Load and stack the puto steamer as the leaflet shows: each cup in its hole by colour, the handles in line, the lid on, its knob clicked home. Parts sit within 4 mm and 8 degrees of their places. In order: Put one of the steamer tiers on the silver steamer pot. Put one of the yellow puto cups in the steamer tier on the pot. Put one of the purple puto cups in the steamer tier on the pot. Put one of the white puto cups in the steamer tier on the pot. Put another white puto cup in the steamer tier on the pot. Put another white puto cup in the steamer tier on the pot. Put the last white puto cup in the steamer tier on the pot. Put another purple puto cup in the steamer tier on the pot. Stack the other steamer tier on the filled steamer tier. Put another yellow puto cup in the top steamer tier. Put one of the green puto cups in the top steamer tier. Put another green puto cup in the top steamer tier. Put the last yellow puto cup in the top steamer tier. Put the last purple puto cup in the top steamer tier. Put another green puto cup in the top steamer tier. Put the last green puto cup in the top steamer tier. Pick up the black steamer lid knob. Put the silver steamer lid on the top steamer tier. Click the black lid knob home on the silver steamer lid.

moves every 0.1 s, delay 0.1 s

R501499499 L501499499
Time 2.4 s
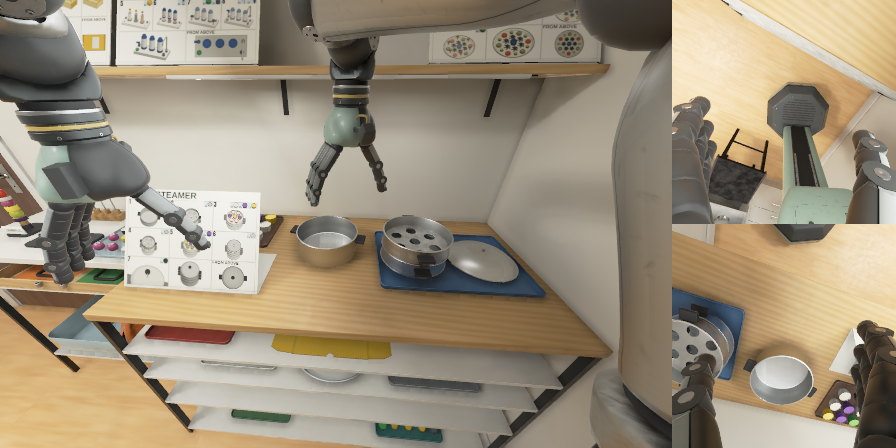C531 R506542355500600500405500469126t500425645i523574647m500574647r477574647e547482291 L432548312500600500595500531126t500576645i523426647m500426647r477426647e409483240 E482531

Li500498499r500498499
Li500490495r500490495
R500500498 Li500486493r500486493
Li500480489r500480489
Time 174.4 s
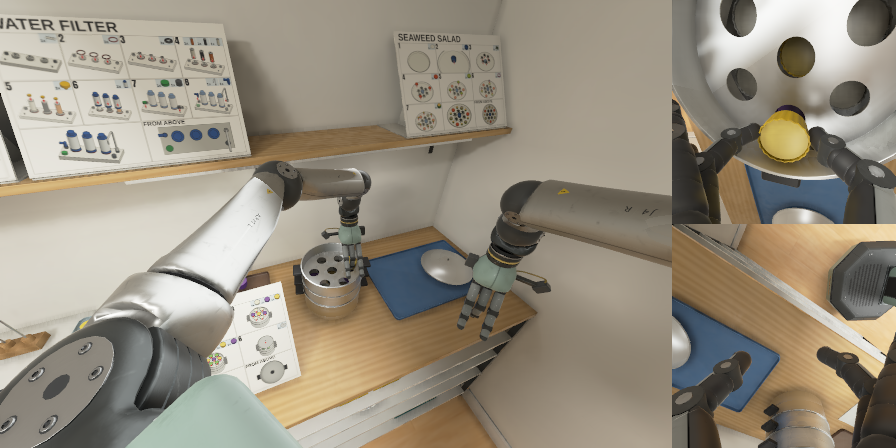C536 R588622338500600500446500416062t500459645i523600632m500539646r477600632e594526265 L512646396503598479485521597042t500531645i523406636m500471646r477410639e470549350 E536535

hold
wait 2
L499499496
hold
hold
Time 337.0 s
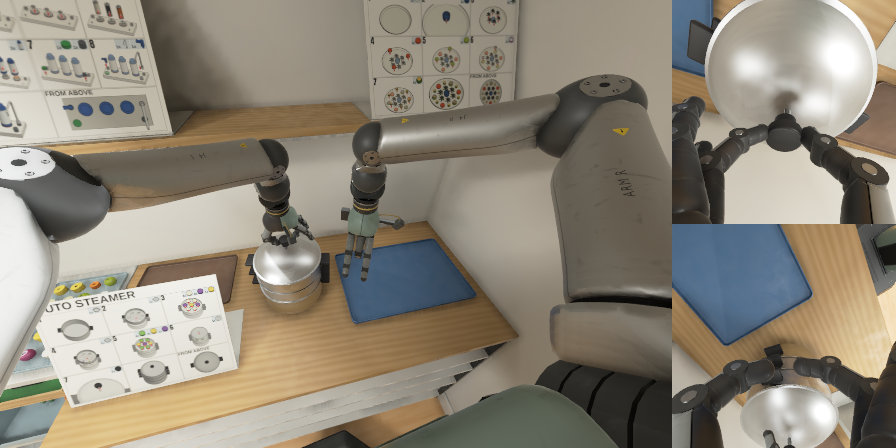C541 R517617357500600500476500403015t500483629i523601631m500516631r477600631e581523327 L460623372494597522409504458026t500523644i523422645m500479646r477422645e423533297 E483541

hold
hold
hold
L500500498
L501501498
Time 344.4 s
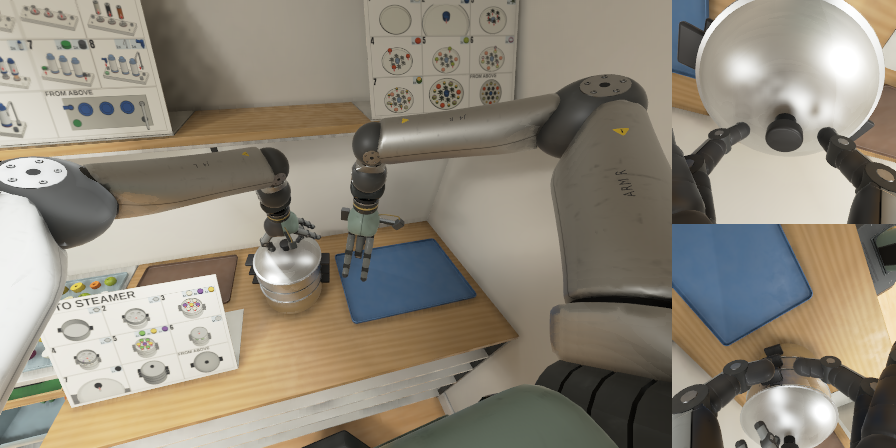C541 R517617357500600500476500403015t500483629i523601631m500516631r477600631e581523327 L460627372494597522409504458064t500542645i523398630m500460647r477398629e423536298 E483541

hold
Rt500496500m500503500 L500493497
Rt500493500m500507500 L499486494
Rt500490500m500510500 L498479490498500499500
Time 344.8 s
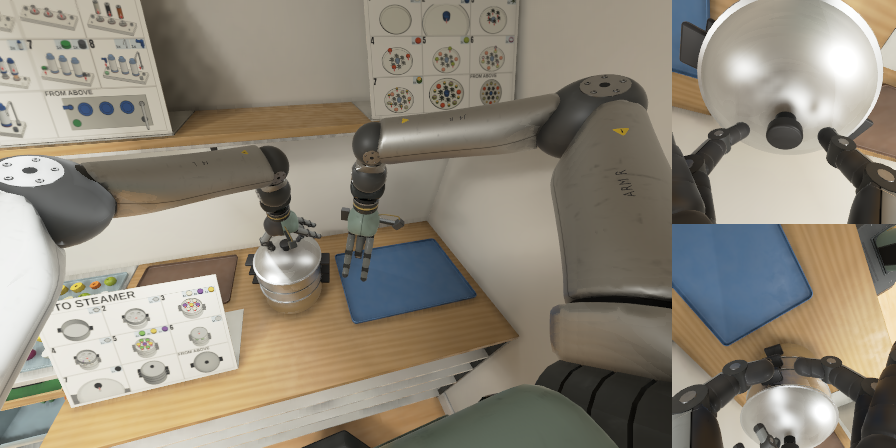C541 R517617357500600500476500403020t500480629i523601631m500518631r477600631e581523326 L460625371494597522409504458064t500542645i523398630m500460647r477398629e422534297 E483541

Rt500489500m500511500 L496476484497500498500
Rt500488501m500512501 L492476474494500497500e487479490
Rt500487506m500512506 L488479463491500496500e482475486
Rt500487511m500512511 L487482456493500497500e476474482
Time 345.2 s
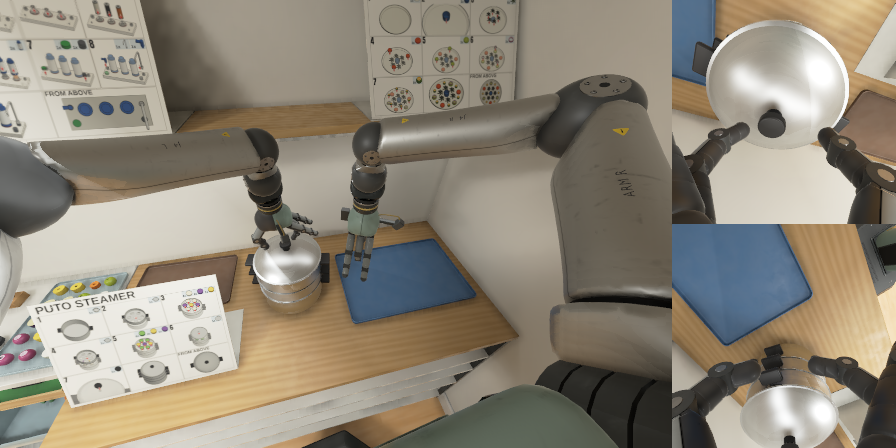C541 R517618357500600500476500403047t500468630i523601631m500532633r477600631e581523327 L457615361498599514409504458064t500542645i523398630m500460647r477398629e415525293 E483541

Rt500489513m500511513 L487486454496500498500e473477480
L487490458e474485481
L489494465
Rm500500501 L493496474499500500500
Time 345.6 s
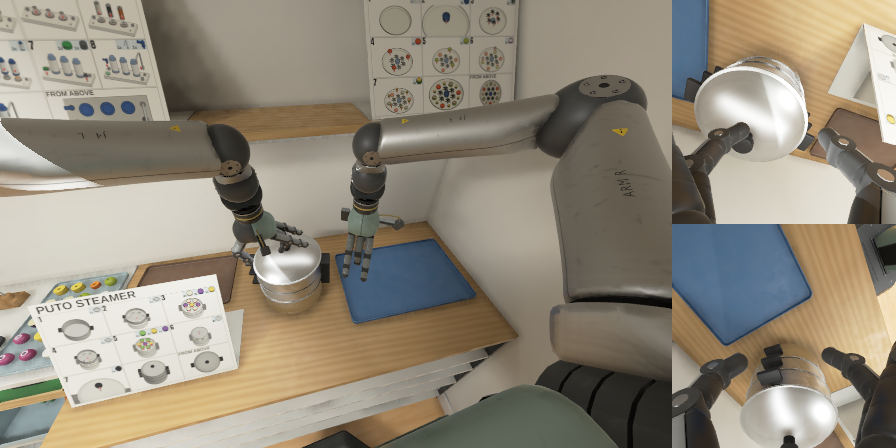C541 R517617357500600500476500403070t500456643i523601631m500543645r477600631e581523327 L452611344500599511410504458064t500542645i523398630m500460647r477398629e403518284 E483541

L496496482
L498498490
hold
Rt500500499 L500499498
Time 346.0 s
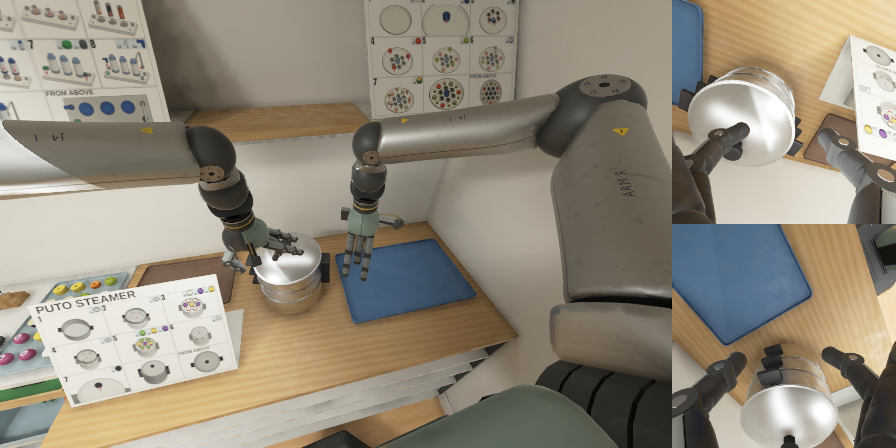C541 R517617357500600500476500403069t500456643i523601631m500543645r477600631e581523327 L451610339499599510410504458064t500542645i523398630m500460647r477398629e400517282 E483541

Rt500499500
Rt500499500
hold
R499499498
R498499499
R498499499
hold
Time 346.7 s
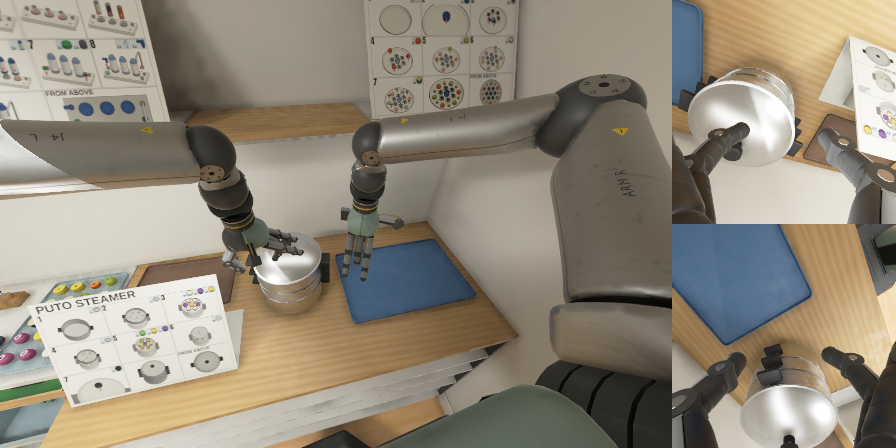C541 R516617357500600500476500403070t500456644i523601631m500543645r477600631e580523327 L451610339499599510410504458064t500542645i523398630m500460647r477398629e400517282 E483541

hold
hold
hold
hold
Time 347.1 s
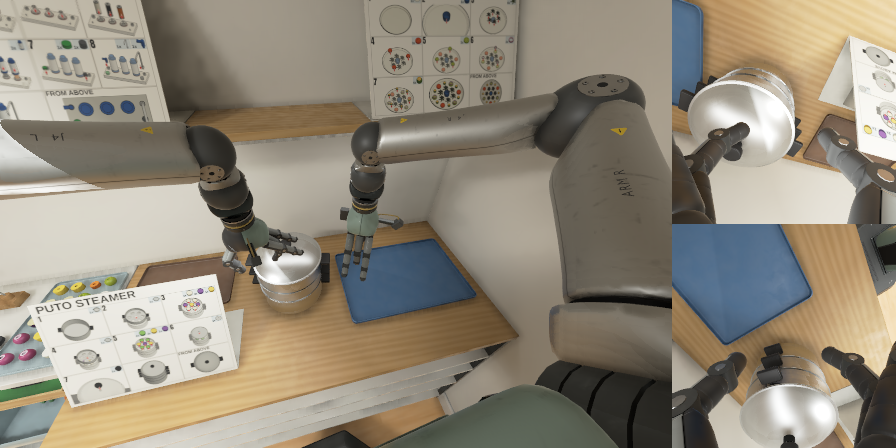C541 R516617357500600500476500403070t500456644i523601631m500543645r477600631e580523327 L451610339499599510410504458064t500542645i523398630m500460647r477398629e400517282 E483541

hold
hold
hold
hold
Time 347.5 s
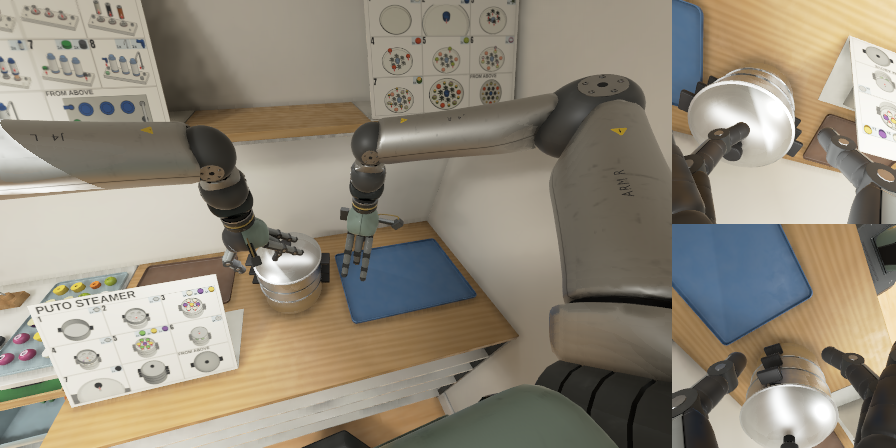C541 R516617357500600500476500403070t500456644i523601631m500543645r477600631e580523327 L451610339499599510410504458064t500542645i523398630m500460647r477398629e400517282 E483541

done
